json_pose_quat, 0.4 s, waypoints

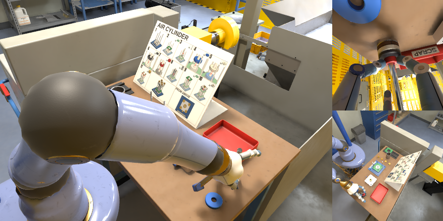R 471 -261 58, 65 -7 -76, 59 66 45, 65, tips 0 -13 147, 23 15 151, -71 41 147. Base. Camera 1 -407 646, 57 52 -64, 69 -72 3
{"arm": {"position": [0.471, -0.261, 0.058], "rotation": [0.330, 0.394, 0.850, 0.114], "gripper": 0.065, "thumb": [0.000, -0.013, 0.147], "index": [0.023, 0.015, 0.151], "middle": [-0.071, 0.041, 0.147]}, "base": [0.000, 0.000, 0.000]}

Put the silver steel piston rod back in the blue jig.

{"arm": {"position": [0.471, -0.261, 0.060], "gripper": 0.051, "thumb": [0.000, -0.007, 0.144], "index": [0.017, 0.010, 0.149]}}
